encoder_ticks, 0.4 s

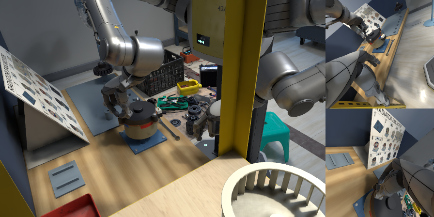R joints 111 20 -103 75 -82 99 -35, 587 16 108, 0 0 -100, 26 -97 0, 0, tips 18 40 123, 19 61 124, 7 48 68, -11 46 61. L joints 104 97 -126 128 -70 23 153, 429 266 67, 0 0 -100, -56 83 0, 104, tips 9 10 133, 26 -112 134, 7 -112 135, -11 -43 71. Torso joints 658. Base. Camera 901 583 553, -53 -63 -56, -72 69 -8
3312,2277,880,2903,1114,3174,1649,0,18,40,123,19,61,124,7,48,68,-11,46,61,3226,3149,614,3500,1247,2308,3788,104,9,10,133,26,-112,134,7,-112,135,-11,-43,71,658,0,0,2048

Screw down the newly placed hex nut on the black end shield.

3312,2277,880,2903,1114,3174,1649,8,17,34,123,18,68,124,7,48,75,-11,43,69,3226,3149,614,3500,1247,2308,3788,103,8,10,133,26,-112,134,7,-113,135,-11,-43,71,658,0,0,2048
